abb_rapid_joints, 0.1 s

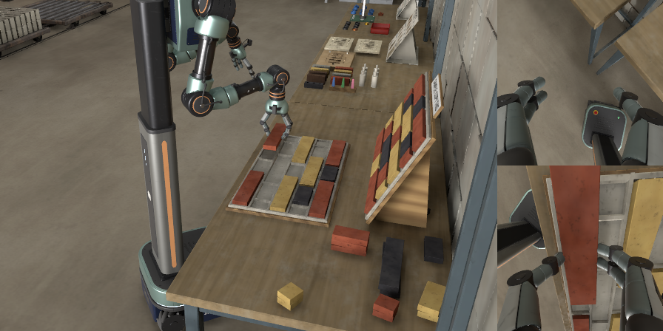R joints -21 0 125 0 -104 40, 296 -238 932, 0 0 -100, 77 -64 0, 44, tips 0 -30 145, 12 31 146, -12 31 146. L joints -16 9 132 -1 -92 102, 397 291 1011, 40 14 -91, 16 -98 -8, 102, tips 0 60 146, 12 -59 147, -12 -59 147. Torso joints 879. Base. Camera -542 -1875 1791, 35 80 -48, 92 -40 0
T_ROB_R: MoveAbsJ [-20.6,0.3,124.6,0.3,-103.9,40.1], vmax, fine, tool0;
T_ROB_R: g_MoveTo 43.7;
T_ROB_R: Set_thumb [0.0,-30.1,144.6];
T_ROB_R: Set_index [11.5,30.6,146.2];
T_ROB_R: Set_middle [-11.5,30.7,146.1];
T_ROB_L: MoveAbsJ [-16.4,9.0,131.8,-1.0,-92.3,102.1], vmax, fine, tool0;
T_ROB_L: g_MoveTo 101.7;
T_ROB_L: Set_thumb [0.0,59.8,145.8];
T_ROB_L: Set_index [11.5,-59.3,146.7];
T_ROB_L: Set_middle [-11.5,-58.8,146.7];
Set_torso [879.4];
Set_base [0.0,0.0,0.0];

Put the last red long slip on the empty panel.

T_ROB_R: MoveAbsJ [-19.9,0.4,124.0,0.4,-104.3,40.2], vmax, fine, tool0;
T_ROB_R: g_MoveTo 28.8;
T_ROB_R: Set_thumb [0.0,-1.7,133.9];
T_ROB_R: Set_index [11.5,6.8,139.2];
T_ROB_R: Set_middle [-11.5,6.9,139.1];
T_ROB_L: MoveAbsJ [-15.6,8.5,131.0,-1.3,-92.5,101.7], vmax, fine, tool0;
T_ROB_L: g_MoveTo 102.0;
T_ROB_L: Set_thumb [0.0,59.3,145.4];
T_ROB_L: Set_index [11.5,-58.9,146.7];
T_ROB_L: Set_middle [-11.5,-59.4,147.2];
Set_base [-15.1,1.3,0.0];
